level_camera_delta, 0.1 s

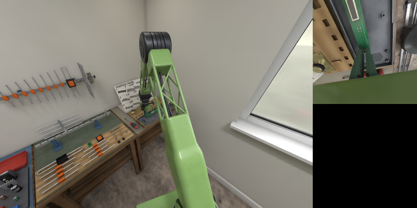R -102 674 781, -1 100 0, 71 0 -70, 8. Base. Camera 701, 0 56 83, 100 0 0

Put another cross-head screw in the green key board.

R500501499501500499492 B500500500
